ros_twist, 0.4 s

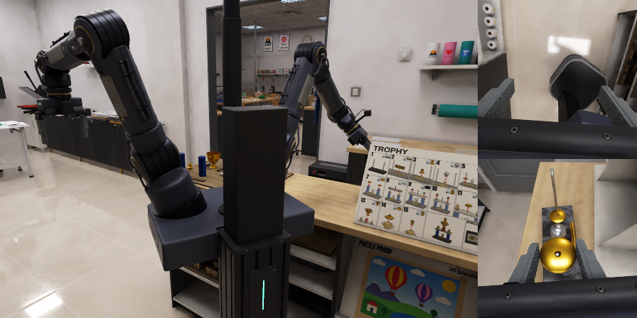R 52 -679 1066, -55 -47 -69, -64 76 0, 46. L 277 439 1184, 0 0 -100, 50 -86 0, 110. Base. Camera -768 320 1361, 88 -40 -27, -42 -91 0

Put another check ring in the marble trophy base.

right_twist: {linear: {x: -0.001, y: 0.000, z: -0.155}, angular: {x: 0.00, y: 0.00, z: 0.00}}
right_gripper: {position: 0.037}
left_twist: {linear: {x: 0.000, y: 0.001, z: 0.000}, angular: {x: 0.00, y: 0.00, z: 0.00}}
left_gripper: {position: 0.110}
cmd_vel: {linear: {x: 0.000, y: 0.000}, angular: {z: 0.000}}
